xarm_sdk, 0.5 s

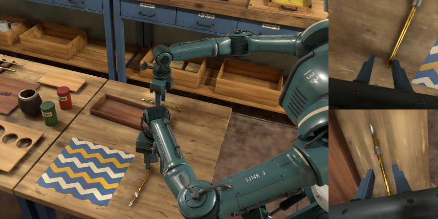R 574 -188 22, 0 0 -100, -5 -100 0, 36. L 478 141 25, 0 0 -100, 100 6 0, 36. Base. Camera 260 784 816, 23 -74 -63, -95 -32 4
right.set_servo_cartesian([574.2, -188.2, 22.5, 180.0, 0.3, -2.9])
right.set_gripper_position(279)
left.set_servo_cartesian([478.5, 140.7, 24.6, -180.0, 0.1, 93.7])
left.set_gripper_position(278)
base.move(0.0, 0.0, 0.0)

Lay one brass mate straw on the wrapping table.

right.set_servo_cartesian([575.0, -188.8, 22.5, 180.0, 0.2, -3.0])
left.set_servo_cartesian([478.6, 144.6, 36.6, -179.9, 0.1, 93.7])
